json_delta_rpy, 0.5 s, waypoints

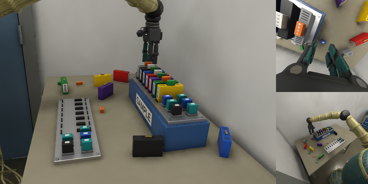R 878 103 174, -1 0 -100, -16 99 0, 36. Base. Camera 542 -950 435, 24 90 -37, 97 -24 5

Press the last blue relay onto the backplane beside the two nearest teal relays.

{"arm": {"position": {"x": 12.3, "y": 9.9, "z": -89.2}, "rotation": {"roll": 0.2, "pitch": -0.4, "yaw": -5.2}}}
